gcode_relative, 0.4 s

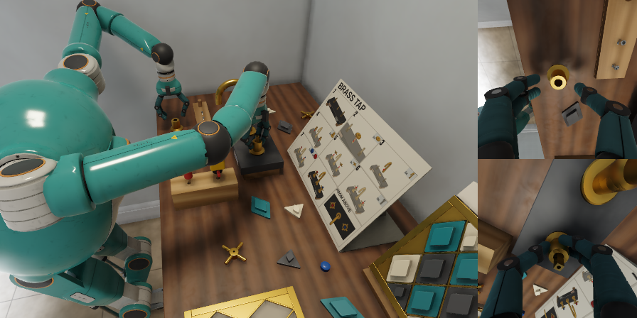R 549 94 92, 0 0 -100, 82 58 0, 17, tips 0 -19 145, 12 10 144, -12 22 146. L 299 373 68, 0 0 -100, 100 -10 0, 53, tips 0 35 145, 12 -34 146, -12 -34 146. Base. Camera 348 -659 692, 15 74 -65, 98 -21 -2

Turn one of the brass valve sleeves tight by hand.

T1 G91 G1 X0.7 Y-0.5 Z-1.0 A0.0 B-0.1 C-44.0 S2.1
T1 M100 (middle) 0.0 -1.8 -0.8
T2 G91 G1 X0.0 Y0.0 Z0.0 A0.0 B0.0 C0.0 S52.3
